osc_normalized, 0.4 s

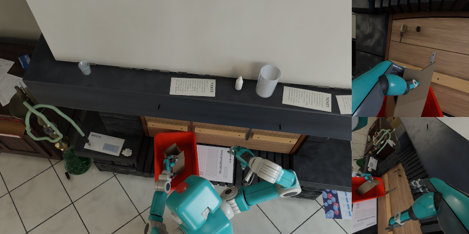R 155 -211 653, 28 1 -96, 96 3 28, 63, tips 10 -8 81, 14 69 82, 3 70 83, -8 70 80, -19 69 68. L 429 -126 268, 6 -95 -31, -96 3 -27, 0, tips 10 -27 82, 14 -35 83, 3 -34 83, -8 -32 79, -18 -31 72. Camera -89 183 1721, 42 -26 -87, -59 -81 -4

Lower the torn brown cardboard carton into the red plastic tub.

[0.000, 0.000, 0.000, 0.000, 0.000, 0.000, -1.00, 0.000, 0.000, 0.000, 0.000, 0.000, 0.000, 0.000, 0.000, 0.000, 0.000, 0.000, 0.000, 0.000, 0.000, 0.000, -0.002, -0.004, -0.038, -0.026, 0.009, 0.000, 1.00, 0.006, -0.004, -0.003, 0.000, 0.000, 0.000, 0.000, 0.000, 0.000, 0.000, 0.000, 0.000, 0.000, 0.000, 0.000]
